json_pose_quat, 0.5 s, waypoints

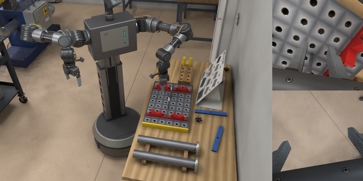R 376 -383 1171, 0 0 -100, 90 45 0, 110. L 487 219 977, 1 0 -100, -94 34 -1, 37. Base. Camera 1838 -527 2238, -72 28 -64, 39 92 -3
{"right": {"position": [0.376, -0.383, 1.171], "rotation": [0.002, -0.527, -0.850, 0.001], "gripper": 0.110}, "left": {"position": [0.487, 0.219, 0.977], "rotation": [0.002, -0.572, 0.820, -0.002], "gripper": 0.037}, "base": [0.000, 0.000, 0.000]}

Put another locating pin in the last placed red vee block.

{"right": {"position": [0.376, -0.384, 1.172]}, "left": {"position": [0.367, 0.384, 0.955], "rotation": [0.001, -0.677, 0.736, -0.002]}}
